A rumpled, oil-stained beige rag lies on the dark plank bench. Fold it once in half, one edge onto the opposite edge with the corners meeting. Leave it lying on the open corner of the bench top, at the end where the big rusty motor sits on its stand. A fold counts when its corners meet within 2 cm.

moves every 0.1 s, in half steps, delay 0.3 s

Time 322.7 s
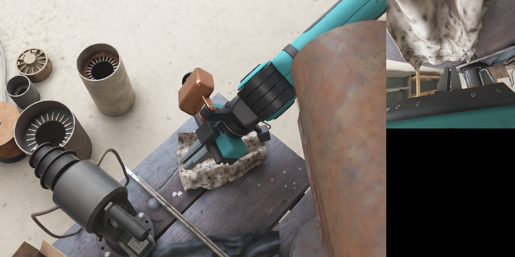C564 R474729340432567470538498407003

R502522501
hold
hold
hold
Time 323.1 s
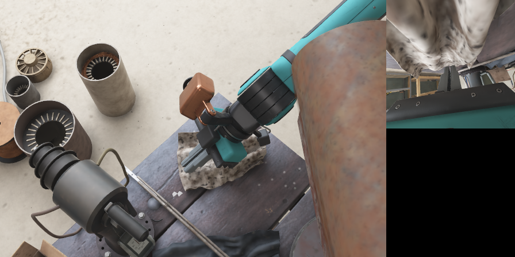C564 R474735340432567470538497407003

R502500501498498499500
R504500498498498499516
R508500491
R510500483500500500522
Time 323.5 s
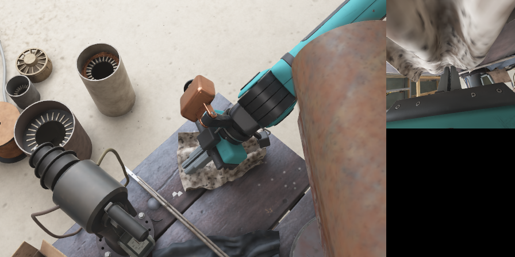C564 R474735340432567470538497408003

R511500478
R511500478500500500515
R511500478
R510500480498500499515
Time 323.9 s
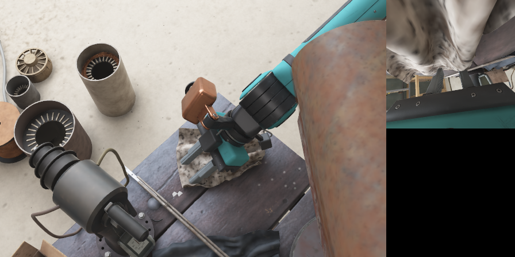C564 R475735337432567469538497408035

R510498480
R510500483
R508500486
hold
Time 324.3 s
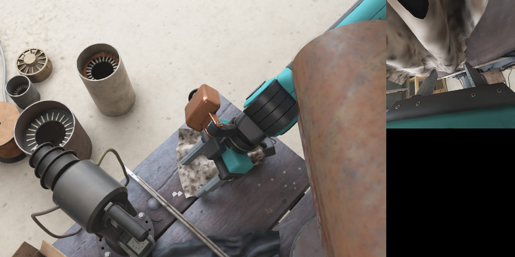C564 R476735334432567469538497408066

hold
hold
R503472502
R510452503500500500481
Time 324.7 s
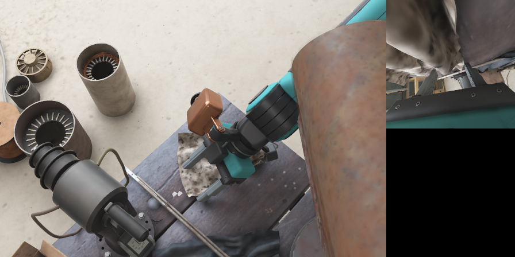C564 R477735332432567469538497408066

R539446521502506501500
R570460542504512500463
R598478558506516501500
R606486565506518501486
R602492563506516501500
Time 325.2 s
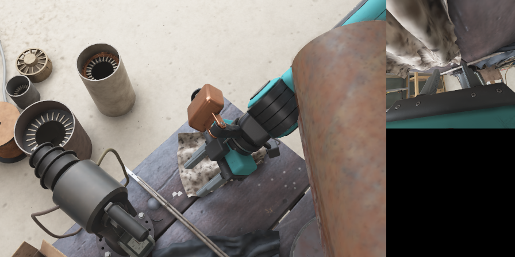C564 R480730334432567471537497407036

R592494557506516501494
R576494548504514500500
R561494539504510500500
R539496525503506499500
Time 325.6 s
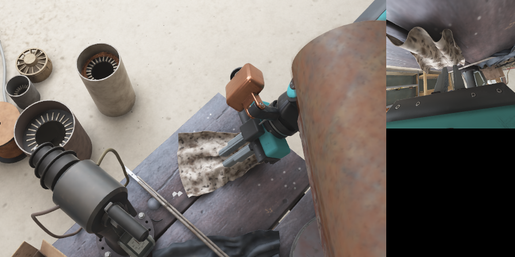C564 R497728344428567480528501404004

R520500514
R507514504
R503530502
R502542501
